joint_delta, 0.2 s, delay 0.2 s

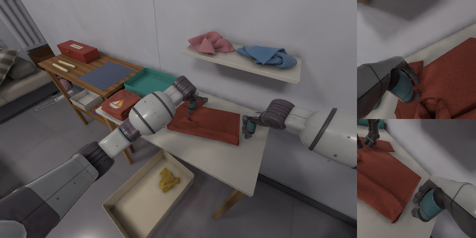R joints 95 54 -88 107 44 -63 64, 727 -227 775, -11 -1 -99, 99 0 -11, 14, tips 21 41 153, 30 75 155, 6 75 155. L joints 67 21 -41 90 21 -77 34, 839 71 774, -2 0 -100, -100 9 2, 16, tips 22 -39 153, 30 -76 154, 6 -77 155. Torso joints 430. Base. Head 12 48. Camera 216 16 1381, 65 14 -74, 21 -98 0

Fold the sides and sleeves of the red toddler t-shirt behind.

R500500500500500500500501t500500500i500500500m499500499 L503496504490481530504501t500500500i500500500m500500499 B500500500 E500500
